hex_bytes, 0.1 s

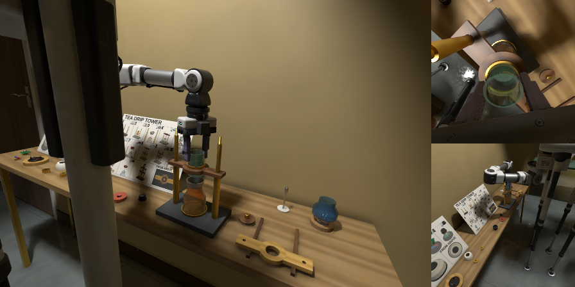R -47 216 598, 0 100 0, 82 0 58, 51. Base. Camera 432, 2 28 96, 100 -6 0

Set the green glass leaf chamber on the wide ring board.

80080081E800800800A7C800800800
